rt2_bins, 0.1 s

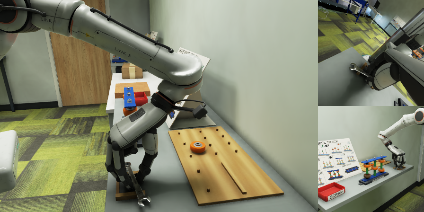R 470 -334 822, -5 2 -100, -99 13 6, 8, tips 21 50 176, 34 79 179, 8 79 178, -14 59 81, -31 59 73. Base. Camera 313 -785 1192, 43 83 -35, 88 -47 -2

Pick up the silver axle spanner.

0 128 128 132 128 128 128 255 128 128 128 128 128 128 128 128 128 128 128 128 128 128 128 128 128 128
